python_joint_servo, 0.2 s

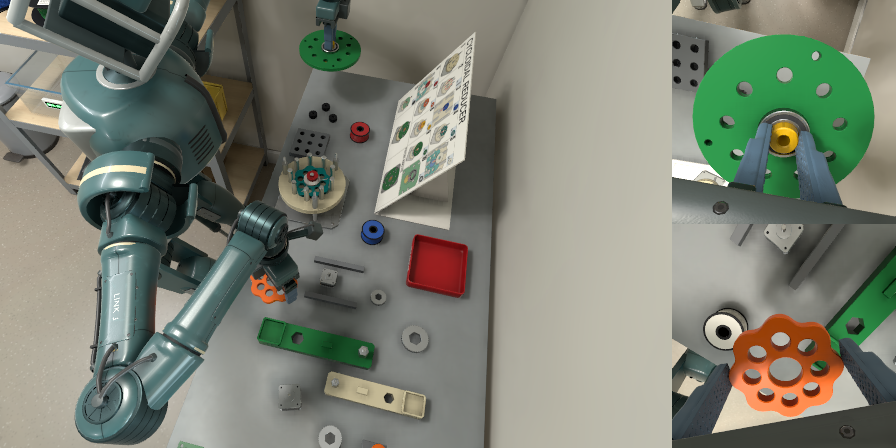R joints 118 87 -108 144 -81 95 25, 262 -297 130, 0 0 -100, 54 -84 0, 96. L joints 125 66 -111 106 106 -96 19, 416 332 204, 0 -1 -100, 33 94 -1, 23. Torso joints 373. Base. Camera 330 -622 883, 7 50 -86, 100 -8 3
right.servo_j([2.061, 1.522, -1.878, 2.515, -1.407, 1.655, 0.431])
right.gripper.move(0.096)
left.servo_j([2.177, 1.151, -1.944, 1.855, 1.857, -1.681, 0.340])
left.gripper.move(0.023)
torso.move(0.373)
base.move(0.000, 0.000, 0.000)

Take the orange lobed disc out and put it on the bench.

right.servo_j([2.111, 1.769, -1.916, 2.506, -1.483, 1.767, 0.198])
right.gripper.move(0.091)
left.servo_j([2.178, 1.151, -1.944, 1.857, 1.857, -1.682, 0.341])
left.gripper.move(0.014)
torso.move(0.374)
